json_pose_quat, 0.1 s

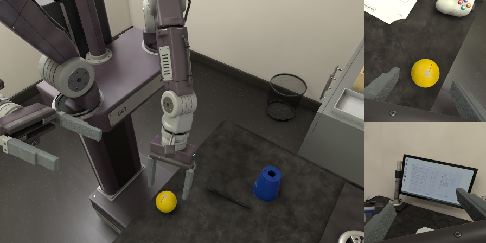R 304 -344 368, 97 23 -7, 24 -89 38, 110. L 379 -185 78, 9 -35 -93, -96 -27 0, 93. Camera 672 -488 796, -42 54 -73, 80 61 -1
{"right": {"position": [0.304, -0.344, 0.368], "rotation": [0.055, 0.696, 0.225, 0.680], "gripper": 0.110}, "left": {"position": [0.379, -0.185, 0.078], "rotation": [0.111, 0.783, -0.594, 0.144], "gripper": 0.093}}

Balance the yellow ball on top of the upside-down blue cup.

{"left": {"position": [0.384, -0.196, 0.050], "rotation": [0.111, 0.784, -0.593, 0.146]}}
